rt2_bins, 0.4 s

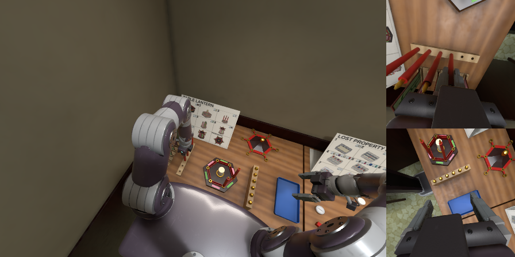R 359 -322 1132, 9 40 -91, 98 -21 0, 92. L 393 253 937, 0 9 -100, -100 0 0, 15. Base. Camera 10 28 1816, 53 23 -81, 39 -92 0

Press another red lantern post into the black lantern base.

0 128 128 128 128 128 128 5 131 117 169 128 128 128 255 128 128 128
